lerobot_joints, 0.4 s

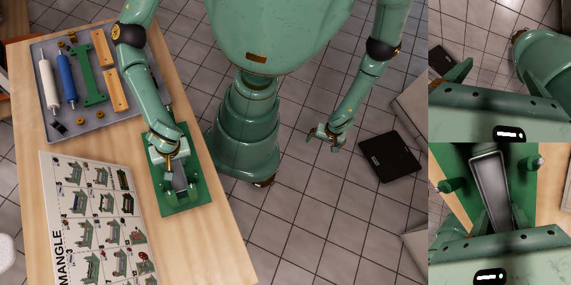R joints 44 22 -65 74 78 -98 38, 455 -150 897, 0 0 -100, 61 -80 0, 49. L joints -19 21 -21 54 32 -34 15, 75 344 621, 1 0 -100, 0 -100 0, 110. Torso joints 499. Base. Camera 721 73 1765, -39 -13 -91, -33 94 1
{"right_j1.pos": 44.4, "right_j2.pos": 22.2, "right_j3.pos": -65.1, "right_j4.pos": 74.2, "right_j5.pos": 77.6, "right_j6.pos": -97.9, "right_j7.pos": 38.1, "right_grip.pos": 45, "left_j1.pos": -18.6, "left_j2.pos": 21.1, "left_j3.pos": -20.5, "left_j4.pos": 54.2, "left_j5.pos": 31.5, "left_j6.pos": -33.5, "left_j7.pos": 15.3, "left_grip.pos": 100, "t1.pos": 498.5, "forward.pos": 0.0, "left.pos": 0.0, "turn_left.pos": 0.0}

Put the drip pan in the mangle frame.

{"right_j1.pos": 44.2, "right_j2.pos": 21.9, "right_j3.pos": -65.1, "right_j4.pos": 73.2, "right_j5.pos": 77.0, "right_j6.pos": -96.9, "right_j7.pos": 37.2, "right_grip.pos": 40, "left_j1.pos": -18.5, "left_j2.pos": 21.1, "left_j3.pos": -20.5, "left_j4.pos": 54.2, "left_j5.pos": 31.5, "left_j6.pos": -33.6, "left_j7.pos": 15.4, "left_grip.pos": 100, "t1.pos": 498.5, "forward.pos": -0.1, "left.pos": -0.1, "turn_left.pos": 0.0}
